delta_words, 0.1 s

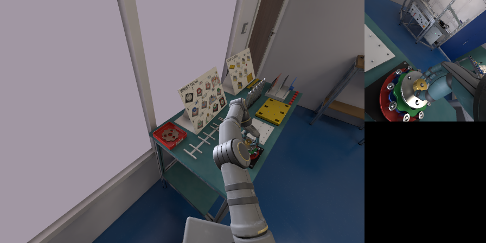R 350 592 483, 0 100 0, 76 0 -65, 25, tips 13 20 104, 20 58 106, 5 57 105. Base. Camera 1481, 0 68 73, 100 0 0

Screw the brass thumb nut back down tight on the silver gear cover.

R right 0 tipaway 0 close 14t500503500i500498500m500499500 B500500500
